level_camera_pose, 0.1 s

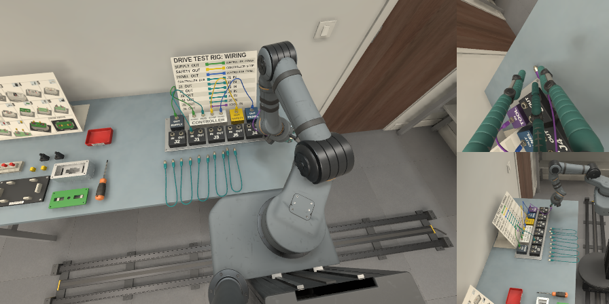R 300 842 540, 51 79 34, 17 30 -94, 34. Base. Head -8 62. Camera 907, 0 88 47, 100 0 0
R575711385551579534517530406034 B500500500 E500500

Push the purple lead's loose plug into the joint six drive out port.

R578713387 E499500
